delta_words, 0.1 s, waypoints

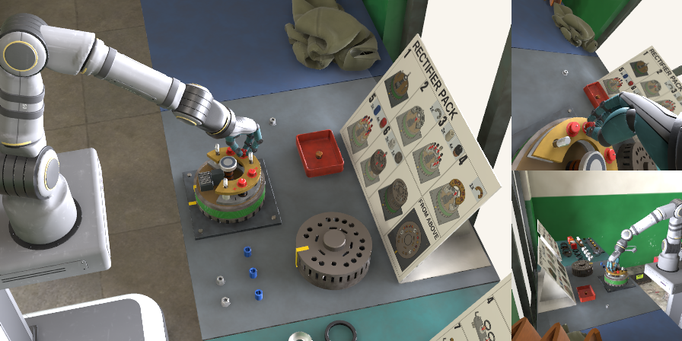R -51 1169 1045, -1 100 -3, 89 3 46, 4, tips 12 32 103, 21 50 105, 5 49 104. Base. Camera 1279, -2 76 65, 100 2 0

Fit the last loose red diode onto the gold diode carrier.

R down 6 tipnear 1 close 4t507535477i495478489m499481489 B500499500
